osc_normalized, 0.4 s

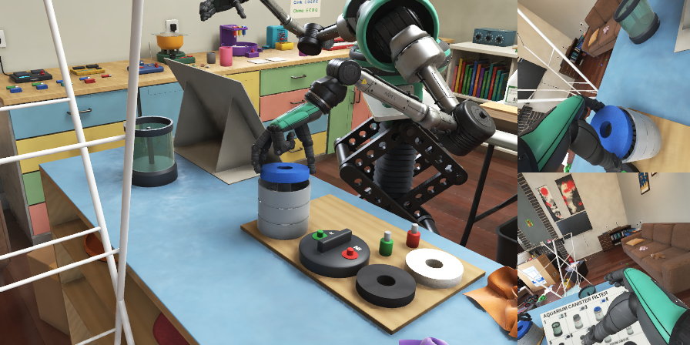R 521 -67 393, -14 85 -51, 97 22 12, 96, tips 15 -12 123, 21 106 124, 4 106 125, -13 107 122, -28 104 102. L 316 548 149, 1 26 -96, -100 -8 -3, 95, tips 14 8 124, 24 -102 125, 6 -101 126, -10 -42 56, -22 -41 51. Base. Camera 309 1463 526, 6 -92 -39, -100 -7 1

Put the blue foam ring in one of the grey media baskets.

[0.000, 0.000, 0.000, 0.000, 0.000, 0.000, -1.00, 0.000, 0.000, 0.000, 0.000, 0.000, 0.000, 0.000, 0.000, 0.000, 0.000, 0.000, 0.000, 0.000, 0.000, 0.000, 0.001, -0.027, -0.026, 0.000, 0.000, 0.000, -0.67, 0.000, 0.000, 0.000, 0.000, 0.000, 0.000, 0.000, 0.000, 0.000, 0.000, 0.000, 0.000, 0.000, 0.000, 0.000, 0.000, 0.000, 0.000]
